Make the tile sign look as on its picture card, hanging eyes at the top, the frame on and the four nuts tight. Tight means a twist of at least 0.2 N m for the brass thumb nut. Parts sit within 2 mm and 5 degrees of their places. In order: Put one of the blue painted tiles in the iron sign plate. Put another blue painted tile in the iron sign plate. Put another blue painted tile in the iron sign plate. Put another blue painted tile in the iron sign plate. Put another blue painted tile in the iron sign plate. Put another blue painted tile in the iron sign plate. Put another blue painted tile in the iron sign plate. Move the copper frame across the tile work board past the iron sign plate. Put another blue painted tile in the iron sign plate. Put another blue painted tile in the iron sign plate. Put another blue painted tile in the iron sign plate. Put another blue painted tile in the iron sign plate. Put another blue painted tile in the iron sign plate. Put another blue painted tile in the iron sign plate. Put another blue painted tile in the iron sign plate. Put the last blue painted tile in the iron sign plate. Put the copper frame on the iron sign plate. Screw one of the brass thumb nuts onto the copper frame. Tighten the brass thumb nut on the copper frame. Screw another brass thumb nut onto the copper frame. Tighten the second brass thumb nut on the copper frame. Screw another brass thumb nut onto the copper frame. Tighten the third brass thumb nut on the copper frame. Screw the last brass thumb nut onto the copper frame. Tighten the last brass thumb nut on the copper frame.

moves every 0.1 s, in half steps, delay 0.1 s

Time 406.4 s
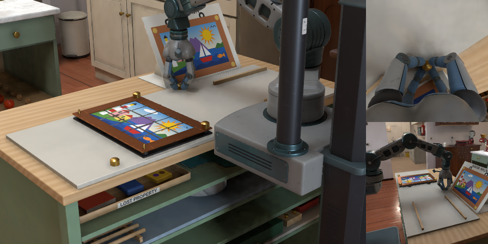C522 R492662736500600499430500572020t500481656i520500656m500519656r481500656e534569685

R498476499500498500500m500488495
R494464493500492500500t500508497i488500495
R486454486500482500500t500508496
R471450475500464500500i488500494r513500494
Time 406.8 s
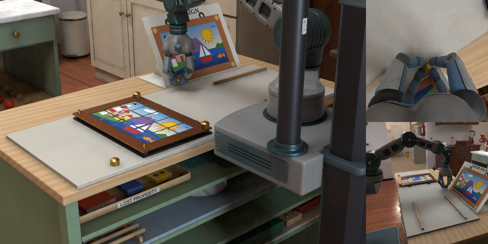C522 R491657735500600500427500569019t500481656i519500656m500519656r481500656e535567684

R459456464500448500500
R442472448500428500500
R429486436501412498500e463502469
R419496428501400498500
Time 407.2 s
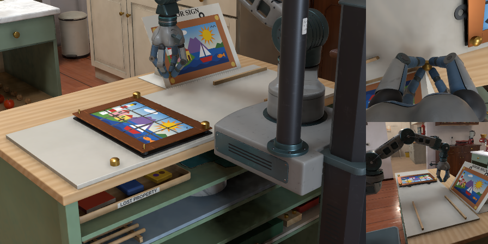C522 R481649726500600500405500532019t500481656i519500656m500520656r481500656e532562679

R417500424500396500500
R415500422500394500500
R414500421500394500500
R414500421500394500500e447516467
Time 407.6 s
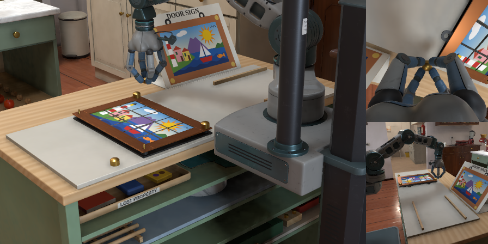C522 R463649710500600500409500459019t500481656i519500656m500520656r481500656e522563672

R415500424500394500500e447520467
R417500424500394500500e445520466
R415500424500392500500
R415500424500392500500
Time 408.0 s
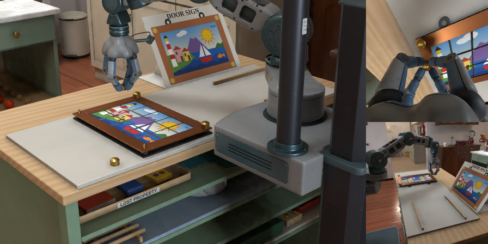C522 R445649694500600500464500407019t500481656i519500656m500520656r481500656e510567665

R415500424500394500500
R418500427499398502500
R422498431499404502500e443526466
R435498443501420503500e450528469
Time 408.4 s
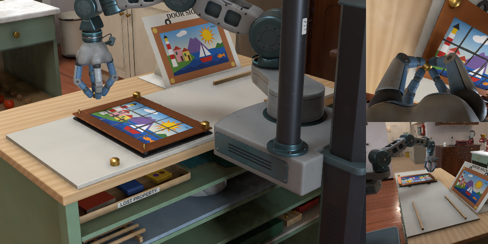C522 R428649679500600500538500407019t500481656i519500656m500520656r481500656e497571658

R448502453502436501500
R465512468500456500500
R479520483500474500500
R490520494499488502500
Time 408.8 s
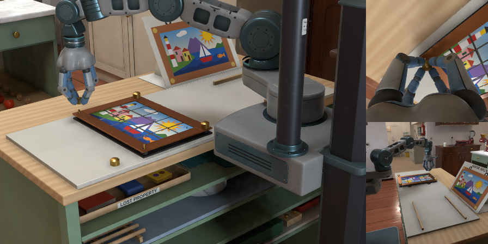C522 R418650670500600500572500431019t500481656i519500656m500520656r481500656e487576652

R496514498
R500508500
Ri488501494m500487494r512501494
hold
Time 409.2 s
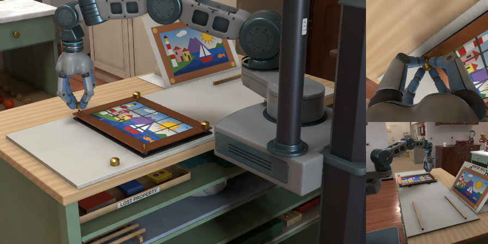C522 R417653669500600500575500433019t500481656i519500656m500520656r481500656e486578652

hold
R501504503500470500500
R501508507500446500500
R500510506500458500500
R499512502
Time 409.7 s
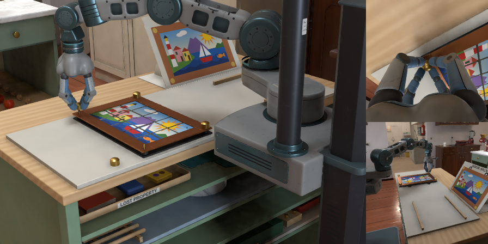C522 R417654670500600500586500449019t500481656i519500656m500519656r481500656e486578652

R500512500
R500510500502500501500
R500508500
R500506500500500500500
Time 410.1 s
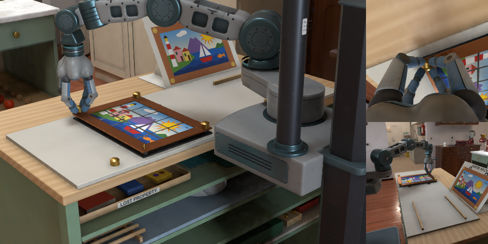C522 R417656670500600500589500455019t500481656i519500656m500519656r481500656e486579652

hold
hold
R499502502500526500500
R499502502500556500500
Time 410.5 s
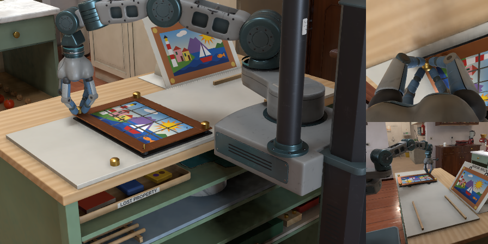C522 R417657670500600500589500455019t500481656i519500656m500520656r481500656e486579652

R499502502500588500500e502504501
R499502502500610500500
R499502502500622500500
R499502502500624500500
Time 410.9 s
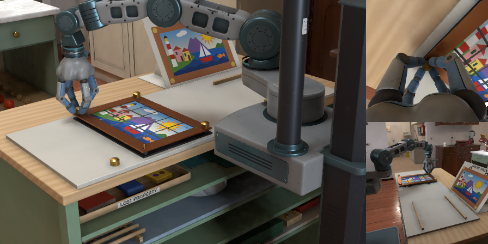C522 R417657670500600500551500414019t500481656i519500656m500520656r481500656e486579652

R499502502500626500500i488501494m499487493r512501494
R499502502500626500500i488501494m499487493r512501494e498496499
R499502502500626500500i488501494m499487493r512501494
R499502502500626500500i488501494m499487494r512501494
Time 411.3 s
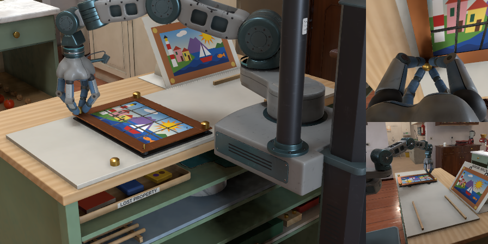C522 R417657670500600500465500406019t500481656i519500656m500519656r481500656e485577652

R499502502500626500500i488501494m499487494r512501494e496500500
R499502502500624500500i488501494m499487494r512501495
R499502502500624500500i488501494m499487494r512501495
R499502502500626500500i488501494m499487494r512501495
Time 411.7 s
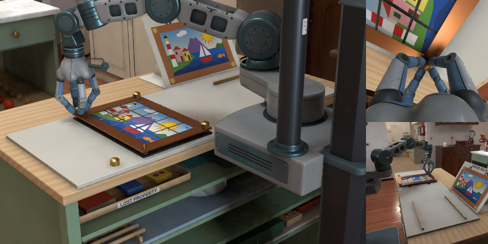C522 R417657670500600500405500469019t500481656i519500656m500519656r481500656e485576651

R499502502499626502500i488501494m499487494r512502494
R498502504499624502500i488501494m499487494r512502494e497496503
R498502504500624500500i488502494m499487494r512502494
R499502502500626500500i488502494m499487494r512502494
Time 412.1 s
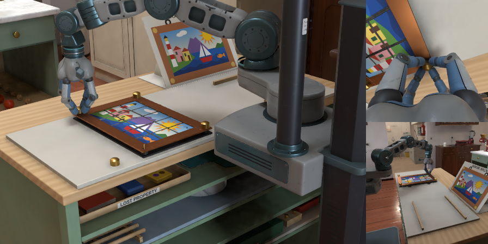C522 R417657670500600500417500555019t500481656i519500656m500519656r481500656e484574651

R499502502499626502500i488502494m499488494r512502494e499494502
R499502502499626502500i488501494m499488494r512502494
R499502502500626500500i488501495m499487494r512502494
R499500502500624500500i488501495m499487494r512502494e498496499
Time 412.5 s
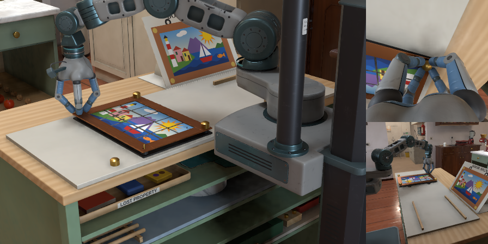C522 R417657670500600500491500600019t500481656i519500656m500519656r481500656e484573651

R499500502500624500500i488501495m499487494r512502494
R501500503500624500500i488502494m499487494r513502494
R499502502500624500500i488502494m499487494r513502494
R499502502500620500500i488502494m499487494r513502494
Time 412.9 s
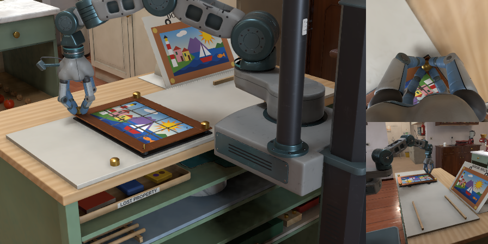C522 R417657670500600500573500569019t500481656i519500656m500519656r480500656e483571650

R499500502500600500500i488502494m499487494r513502494e498496499
R499500502502574501500i488502494m499487494r513502494
R499500502502542501500i488502494m499487494r513502494
Ri488502494m499487494r513502494
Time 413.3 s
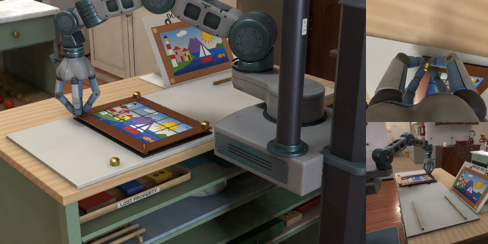C522 R417657670500600500600500504019t500481656i519500656m500519656r480500657e483570650

Ri488502494m499487494r513502494
Ri488502494m499487493r513502494
Ri488502494m498487494r513502494
Rt500504498i494501497m499493497r507501497
Rt500499500i499500500m500500501r499500500
R501502503500472500500t500498500i502500500m500502500r498500500
R499502502500428500500t500497500i504500500m500503500r497500500
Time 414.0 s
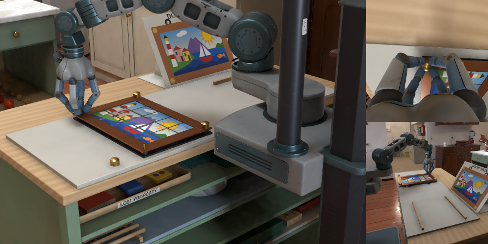C522 R417657670500600500600500496021t500480656i519500656m500520657r480500657e483570650

R500502500500394500500i503500500
R501500498500380500500t500498500e505512504
R503498499500376500500
R502498501500376500500t500499500i501500500m500502500r498500500
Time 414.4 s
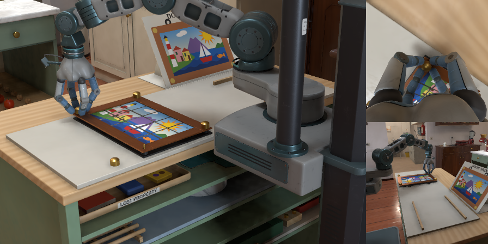C522 R417657670500600500581500558026t500477656i522500656m500523657r477500657e483571650

R500500500500376500500t500498501i503500501
R500500500500376500500m500502500e502514505
R500500500500376500500t500498501r498500501
R500500500500376500500m500502501
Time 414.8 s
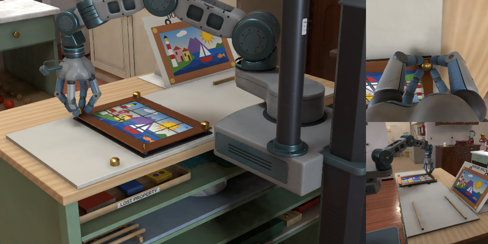C522 R417657671500600500505500600030t500476657i524500657m500525657r475500657e484572651

R498500499500376500500i501500500
R500500500501376498500t500499500
R502500501501376498500e502514501
R500500500500376500500
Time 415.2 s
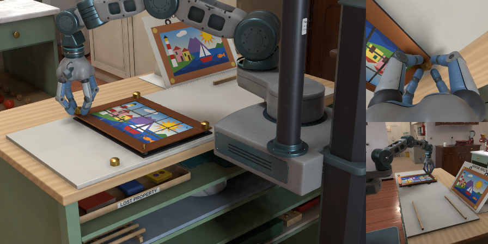C522 R417657671500600500425500566033t500474657i526500657m500526658r474500658e484574651

R500500500500376500500
R500500500500376500500
R500500500500376500500e501512503
R500500500500376500500
